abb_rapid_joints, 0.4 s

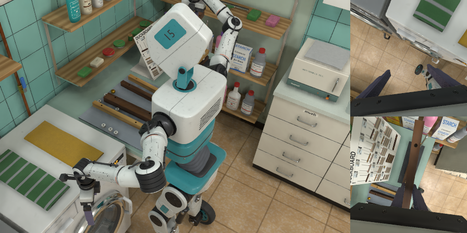R joints 143 70 -120 67 -82 116 71, 396 -573 1177, 0 0 -100, -97 -22 0, 24. L joints 55 136 -78 130 100 -64 35, 150 517 947, 0 0 -100, 64 -76 -1, 128. Torso joints 387. Base. Camera -519 990 2254, 38 -60 -71, -82 -57 5
T_ROB_R: MoveAbsJ [143.3,69.9,-120.1,67.1,-82.4,115.8,71.4], vmax, fine, tool0;
T_ROB_R: g_MoveTo 24.4;
T_ROB_L: MoveAbsJ [54.9,135.5,-78.4,130.2,100.4,-64.1,35.0], vmax, fine, tool0;
T_ROB_L: g_MoveTo 128.0;
Set_torso [387.4];
Set_base [0.0,0.0,0.0];

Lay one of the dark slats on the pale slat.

T_ROB_R: MoveAbsJ [142.6,68.5,-123.7,55.1,-85.2,113.4,67.6], vmax, fine, tool0;
T_ROB_R: g_MoveTo 0.2;
